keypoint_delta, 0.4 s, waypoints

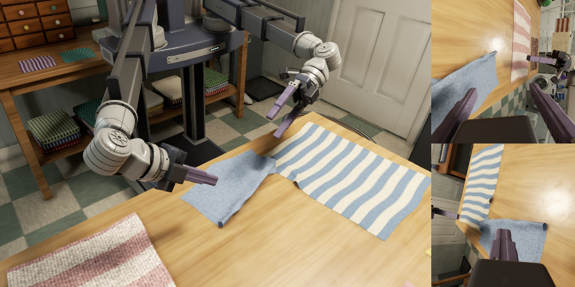R -7 475 512, 70 61 38, -37 76 -53, 0. L 152 449 686, -61 50 -61, -34 -87 -37, 80. Camera 1417, 0 60 80, 100 -1 0

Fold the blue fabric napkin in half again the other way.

R532526592478545478440563433 L463536446521609548537532575
